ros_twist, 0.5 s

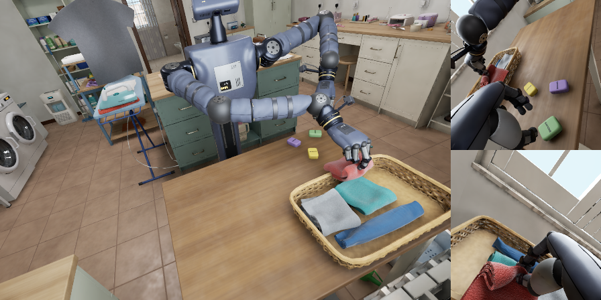R 682 180 114, 36 9 -93, 93 1 36, 3, tips 14 32 125, 23 50 126, 8 50 126, -10 43 56, -22 42 51. L 362 290 108, 6 -6 -100, -71 70 -9, 29, tips 15 -25 124, 24 -69 126, 7 -69 125, -10 -40 66, -22 -39 59. Base. Camera 1017 -300 584, -78 19 -59, 34 93 -15

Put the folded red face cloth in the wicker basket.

right_twist: {linear: {x: 0.081, y: -0.004, z: -0.027}, angular: {x: 0.20, y: 0.16, z: 0.05}}
right_gripper: {position: 0.000}
right_thumb: {thumb_x: 0.000, thumb_y: 0.000, thumb_z: 0.000}
right_index: {index_x: 0.000, index_y: 0.000, index_z: 0.000}
right_middle: {middle_x: 0.000, middle_y: 0.000, middle_z: 0.000}
right_ring: {ring_x: 0.000, ring_y: 0.000, ring_z: 0.000}
right_little: {little_x: 0.000, little_y: 0.000, little_z: 0.000}
left_twist: {linear: {x: 0.000, y: 0.000, z: 0.000}, angular: {x: 0.00, y: 0.00, z: 0.00}}
left_gripper: {position: 0.029}
left_thumb: {thumb_x: 0.000, thumb_y: 0.000, thumb_z: 0.000}
left_index: {index_x: 0.000, index_y: 0.000, index_z: 0.000}
left_middle: {middle_x: 0.000, middle_y: 0.000, middle_z: 0.000}
left_ring: {ring_x: 0.000, ring_y: 0.000, ring_z: 0.000}
left_little: {little_x: 0.000, little_y: 0.000, little_z: 0.000}
cmd_vel: {linear: {x: 0.000, y: 0.000}, angular: {z: 0.000}}
